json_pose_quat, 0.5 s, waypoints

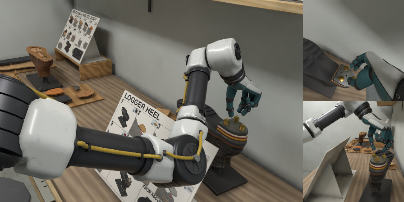R 491 -622 270, 1 0 -100, 54 -84 1, 27, tips 15 25 124, 24 67 125, 6 68 125, -10 40 66, -22 39 59. Base. Camera -267 -396 658, 90 4 -44, 7 -100 4
{"arm": {"position": [0.491, -0.622, 0.270], "rotation": [0.003, 0.959, 0.284, 0.002], "gripper": 0.027, "thumb": [0.015, 0.025, 0.124], "index": [0.024, 0.067, 0.125], "middle": [0.006, 0.068, 0.125], "ring": [-0.010, 0.040, 0.066], "little": [-0.022, 0.039, 0.059]}, "base": [0.000, 0.000, 0.000]}

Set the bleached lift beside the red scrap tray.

{"arm": {"rotation": [0.002, 0.959, 0.283, 0.000], "gripper": 0.028, "index": [0.024, 0.069, 0.125], "ring": [-0.010, 0.041, 0.064], "little": [-0.021, 0.039, 0.059]}}
